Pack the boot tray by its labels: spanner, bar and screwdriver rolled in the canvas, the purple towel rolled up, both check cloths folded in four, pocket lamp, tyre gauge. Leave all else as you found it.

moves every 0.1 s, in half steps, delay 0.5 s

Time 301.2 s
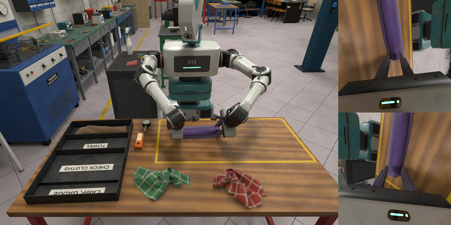C533 R508667466506576564502564423054e469597484 L559667466490578562497437578039e610602483

R516500508481500500507 L527476482472502497500
R522504510483500501500 L532474481472502497500
R527504509483500501506 L534472480472502497503
R532502513482500503500e516468510 L537470479474502496500
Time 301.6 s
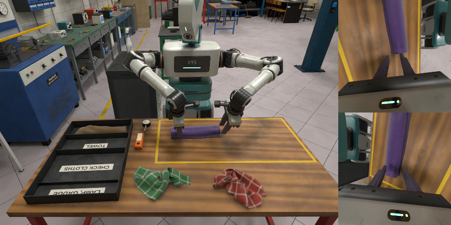C533 R510664466506589545503545411060e457581488 L564664464490590542497458591039e623592489

R535502516484500503507e522468510 L537470477474502496500
R535502516485500501500e523472508 L537470477474502496500
R536500518485498499506 L535468476474502496503
R534500518487498500500 L533468477474502496500
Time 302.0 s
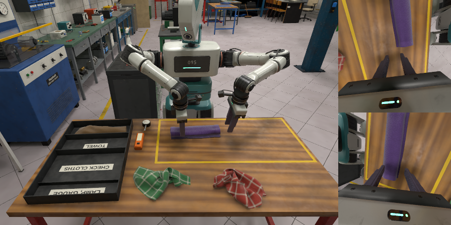C533 R514664467506595529503529404073e454574491 L570660460492598520498480598042e633585495

R535502516487500500506 L532472479474502496500
R532502513489500501500 L528474480475502498500
R528502510489500501507 L523478482476502496503
R523502508489500501500 L518482485478502497500
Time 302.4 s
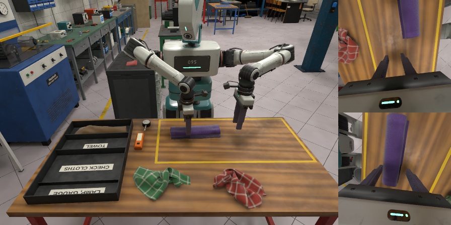C533 R521665471504598517502517401086e459568493 L578653455495600499499501600045e641581503

R515500505491500501500 L513486487482500498500
R508500503 L507492492488500498500
R502500501498500499500
hold
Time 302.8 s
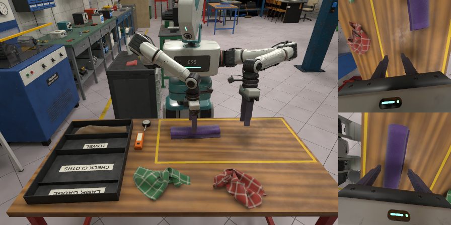C533 R529665474504600506503506400105e464563495 L586646450498597477501523597051e647580510

hold
R500510500500500500503
R502522501499500502495
R502534501
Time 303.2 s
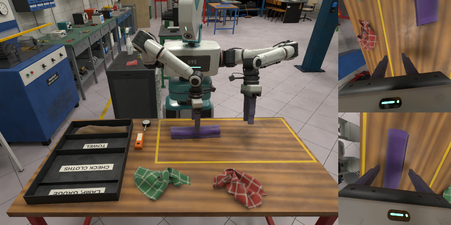C533 R532666475503600501503501400105e469560496 L588644448500594466502534594051e651580514

R502540501501498503493
R501542503501498503500
R503540503499500502493e525514494
R501534503499500502500 Le499492502
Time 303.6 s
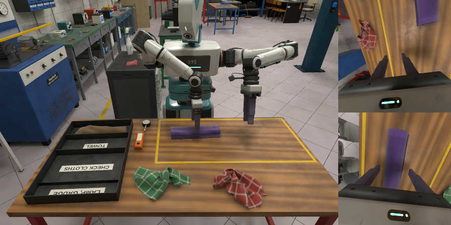C533 R532667475503600500503500400105e469561496 L588644448500594466502534594051e651580514

R501524503499500502500
R500512500
hold
R500500500
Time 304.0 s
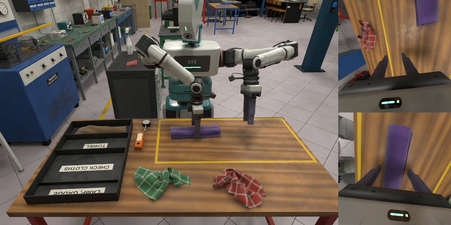C533 R533676476501600501504501400096e472565494 L588644447500594466502534594051e651580514

hold
R500500500500498500489
hold
hold
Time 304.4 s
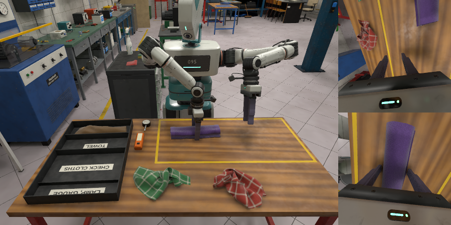C533 R533680476500600501503501400096e476566493 L588644448500594466502534594051e651579514

hold
hold
hold
R500500500500500500489
hold
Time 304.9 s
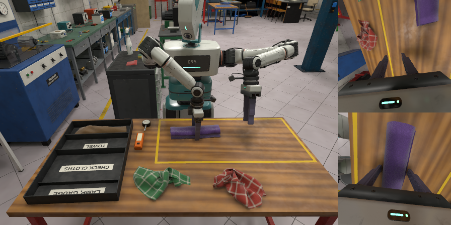C533 R533680476500600501504501400094e476566493 L588644448500594466502534594051e651579514

hold
hold
R500500500500500500490
hold
R502500501500500500497
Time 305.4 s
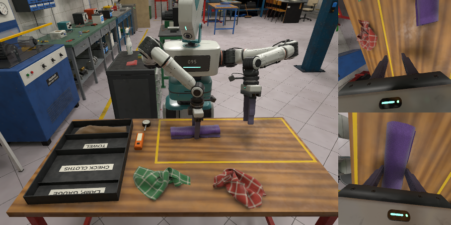C533 R533680476500600501504501400075e476567493 L588644448500594466502534594051e651579514

hold
hold
R500500500500500500490
hold
R498500499
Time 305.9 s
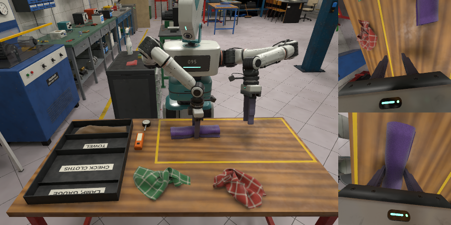C533 R533680476500600501504501400064e476567493 L588644448500594466502534594051e651579514

hold
hold
R500500500498500499490
R500502500
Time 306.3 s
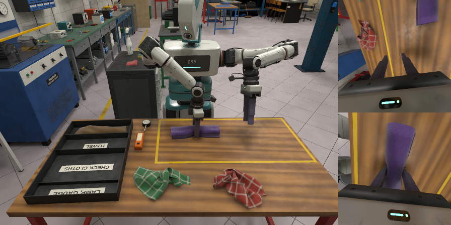C533 R533680476500600501504501400052e476567493 L588644448500594466502534594051e651579514

hold
hold
R500500500500500500490
R500500500500500500490
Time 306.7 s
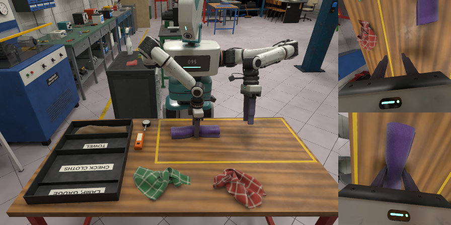C533 R533680476500600500504500400043e476566493 L588644448500594466502534594051e651579514

R500500500500500500497
hold
hold
hold
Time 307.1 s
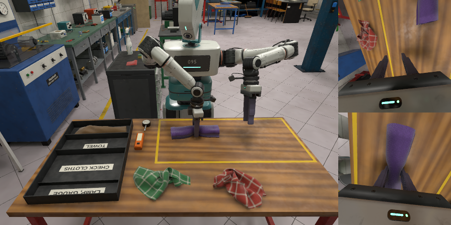C533 R533680476500600500504500400033e476566493 L588644448500594466502534594051e651579514

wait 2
R500500500500502500496
R500500500502502501504
R500500500502500501505
R500500500500500500500
R500494500
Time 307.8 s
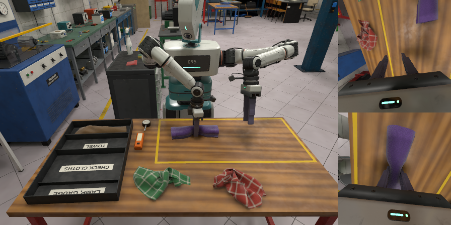C533 R533680476500600500504500400032e476566493 L588644448500594466502534594051e651579514

R500486500
R499476497
R497468497
R497460495
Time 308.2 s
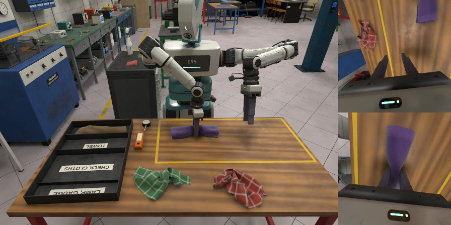C533 R533680476500600501504501400028e476566493 L588644448500594466502534594051e651579514

R496456492
R494458492
R494462492
R487468489
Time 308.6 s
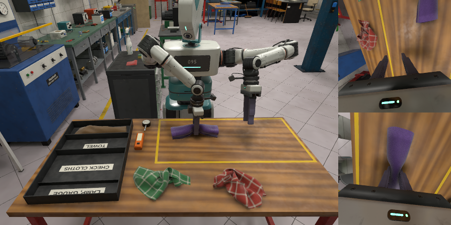C533 R533678476500600500504500400026e475565494 L588644448500594466502534594051e651579514

R479470487
R471470486
R463470484
R456472481
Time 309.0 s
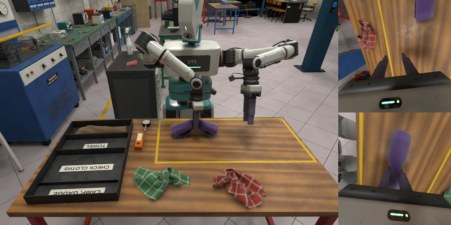C533 R532668474500600500504500400026e471561496 L588644448500594466502534594051e651579514

R452472480
R454474480e467490516
R457476484
R466480487
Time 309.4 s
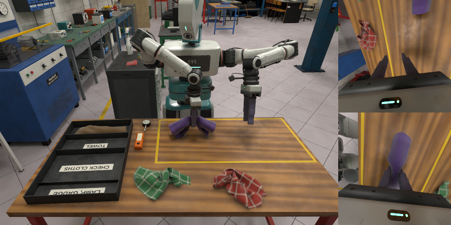C533 R527661472500600500504500400026e466559497 L588644448500594466502534594051e651579514

R476486490
hold
hold
R500500500
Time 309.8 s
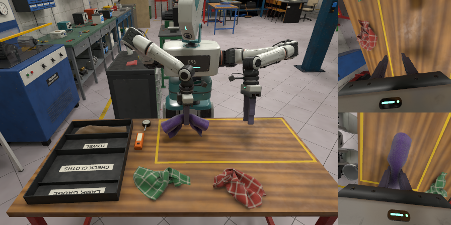C533 R519655468500600500504500400026e457557500 L588644448500594466502534594051e651579514

hold
hold
hold
hold
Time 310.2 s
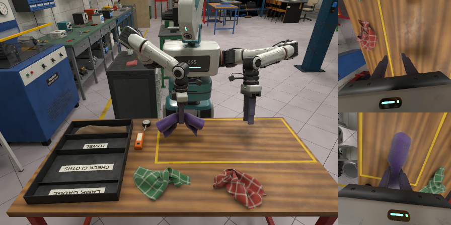C533 R512652465500600500504500400026e453556502 L588644448500594466502534594051e651579514

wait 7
R491494497
R479486493
R470478488
R465472486
R459468484
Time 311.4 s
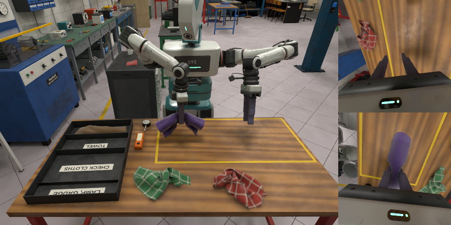C533 R512652465500600500504500400026e453556502 L588644448500594466502534594051e651579514

R453466484
R448470485
R444474485e460514512
R444482485e458518511
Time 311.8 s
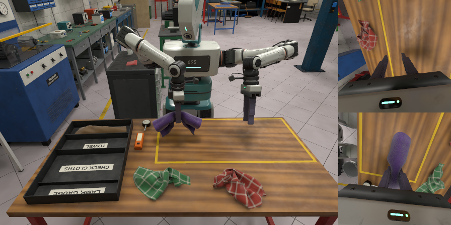C533 R507648463500600500504500400026e449556503 L588644448500594466502534594051e651579514

R441490487
R438496490
R434500490e454528512
R425502490499502502500e451532513
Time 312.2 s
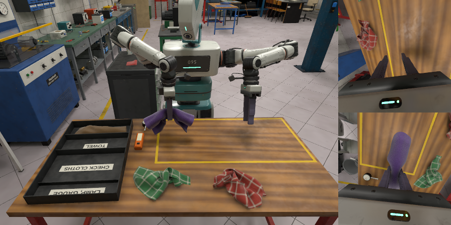C533 R497641460500600500504500400026e442556507 L588644448500594466502534594051e651579514

R420502488e456522519
R413498488e458520524
R407498488e454534523
R403498489
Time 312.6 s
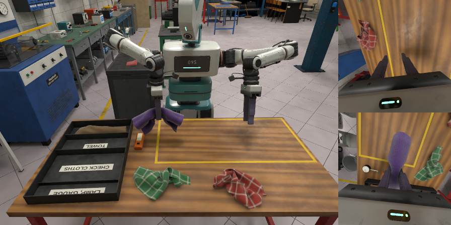C533 R483639457500600500504500400026e432560510 L588644448499594466502534594051e651579514

R403500489 L500498500
R406498490
R408498492501502503500
R410500493
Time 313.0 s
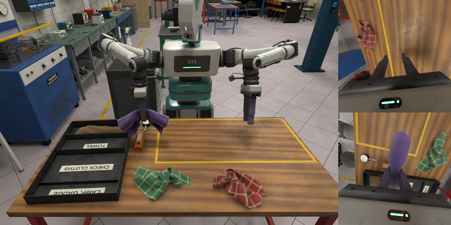C533 R465639455500600500503500400026e422566514 L588644448499594466502534594051e651579514

R410502491
R416500493
R423498495
R434498497
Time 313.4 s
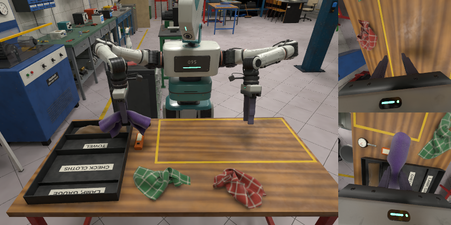C533 R446639452500600500503500400026e413572520 L588644448500594466502534594051e651579514

R444500496
R451506496
R453512497500502500500
R457520496
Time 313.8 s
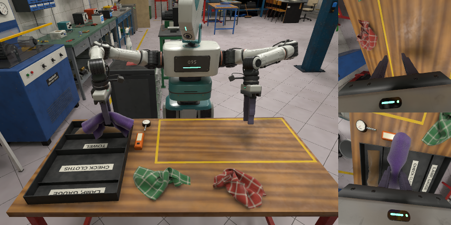C533 R424639451500600501502501400026e409576523 L588644448500594466502534594051e651579514

R461526496
R465528497499500502500
R470526496
R475524498
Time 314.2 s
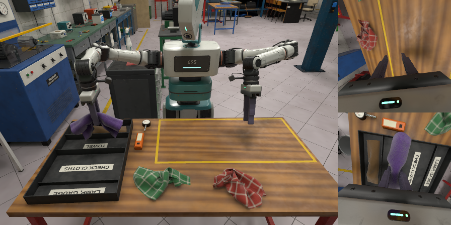C533 R412640450500600501502501400026e408578524 L588644448500594466502534594051e651579514

R484518499
R492510499
hold
hold
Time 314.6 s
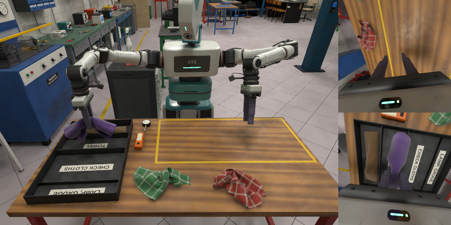C533 R404646449500600500501501400026e407581523 L588644448500594466502534594051e651579514

hold
hold
hold
hold
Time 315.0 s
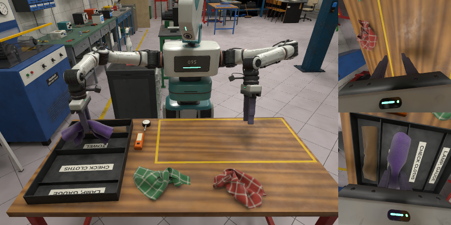C533 R401649449499600500501500400026e407583523 L588644448500594466502534594051e651579514

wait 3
R499512504
R498524506
R499536508
R501542509
R501544511e487528513
R498542512499498497500
R500538513
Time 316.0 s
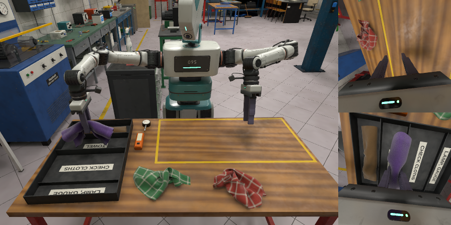C533 R401651449499600500501500400026e406584523 L588644448500594466502534594051e651579514

R501534511500500500500
R500532513
R501530511
R499526510
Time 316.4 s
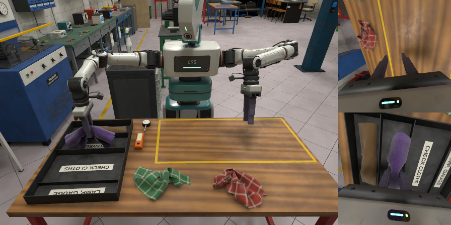C533 R401660451499600500501500400026e404588525 L588644448500594466502534594051e651579514

R499526508
R498526506
R499524504
R499524504
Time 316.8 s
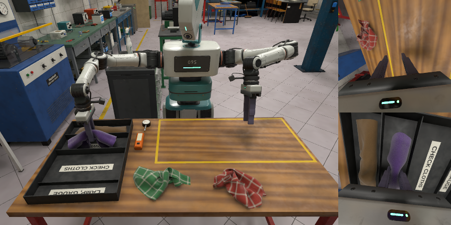C533 R401668454500600500502500400026e402591528 L588644448500594466502534594051e651579514

R501522504
R501516503
R502512501
hold
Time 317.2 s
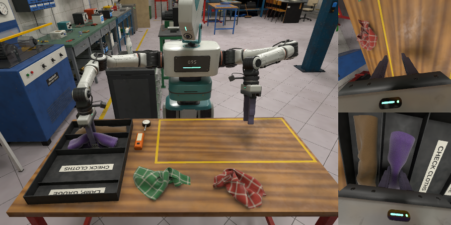C533 R400673456500600500502500400026e401593529 L588644448500594466502534594051e651579514

hold
R500504500
hold
R500502500500500500514
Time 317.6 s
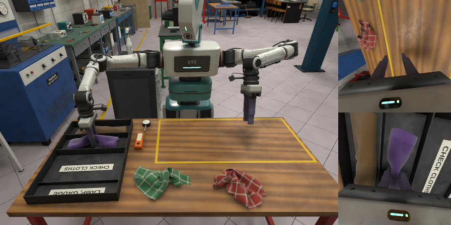C533 R400677456500600500502500400026e401595529 L588644448500594466502534594051e651579514

R500502500500500500513
R498502499
hold
R501500498500500500512
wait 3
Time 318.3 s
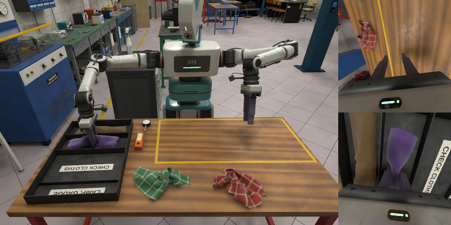C533 R401678456500600500502500400026e401595529 L588644448500594466502534594051e651579514

hold
hold
hold
hold
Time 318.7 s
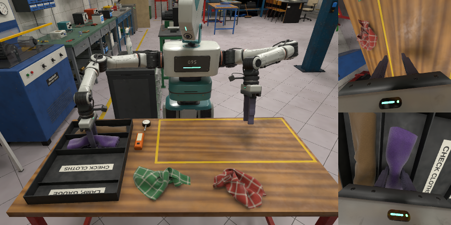C533 R401678456500600500502500400039e401595529 L588644448500594466502534594051e651579514

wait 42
R500500500500500500513
hold
hold
R499498497
hold
R500500500
R500500500500500500513
R500500500
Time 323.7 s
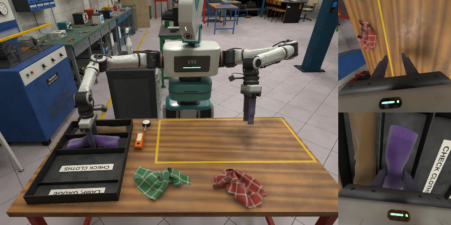C533 R401678456500600500502500400053e401595529 L588644448500594466502534594051e651579514

hold
R500496500
R500488500
R500478500
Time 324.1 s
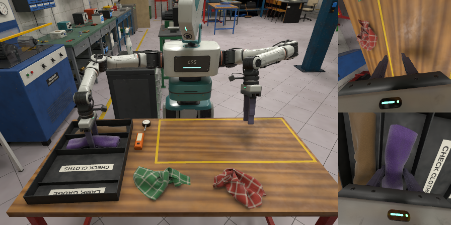C533 R400678456500600500502500400066e401595529 L588644448500594466502534594051e651579514

R500470500
R500462500
R500458500
R500458500
R501458498500500500496e502482501
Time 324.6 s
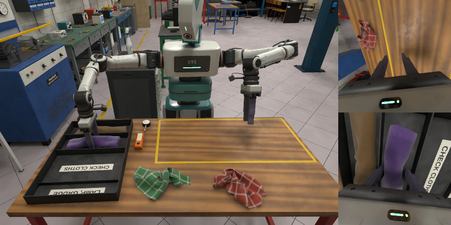C533 R400676456500600500502500400079e401595529 L588644448500594466502534594051e651579514

R504460495e504480499
R506460494498498499492
R512460489496496501500
R520456485494496500497
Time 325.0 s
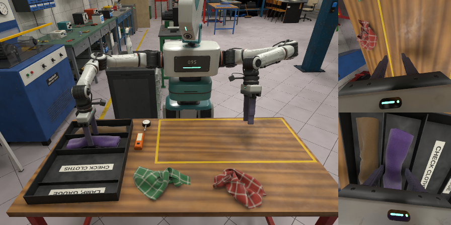C533 R400669456500600500502500400079e401593530 L588644448500594466502534594051e651579514

R525454481492494499500
R528456480492494499496
R527460482492494499500
R528462484492494499497
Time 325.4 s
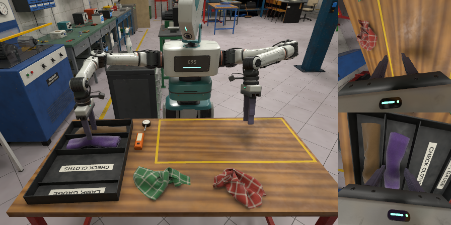C533 R401659455500600499502499400071e401589530 L588644448500594466502534594051e651579514

R523468487492494499500
R518478489492494499500
R511488493494496498500
hold
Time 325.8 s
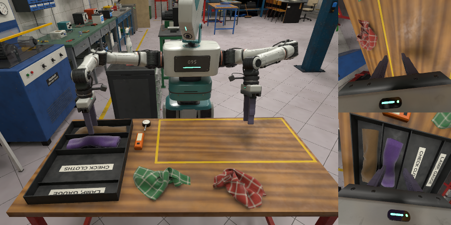C533 R406650451500600493506493400064e402587530 L588644448500594466502534594051e651579514

R500498500
hold
R500500500500500500496
R508504494502498501500 L496500501503502505500
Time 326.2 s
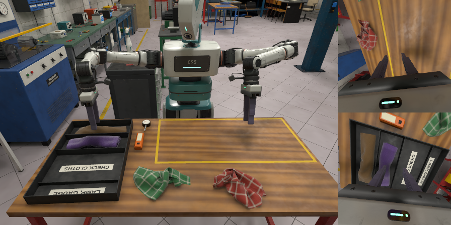C533 R411643448501599487511487401061e402585531 L588644448500594466502534594051e651579514

R522506486502496501492 L491500501504502514500
R537506477502494501500 L486498504504504518500
R548508470504492501496 L484496505506506521500
R554510463504492501500e533482452 L479496506507506523500
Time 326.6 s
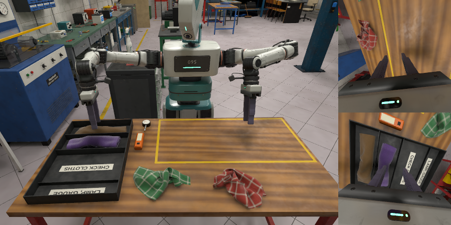C533 R412642448502599486511486402061e402585531 L588644448500594466502534594051e651579514

R560512459504492501496 L475496506508504526500
R565514458504492501500 L473496510508506528500
R565516458504492501495 L472494509508506528500
R562518460502492501500 L470494507508506528500
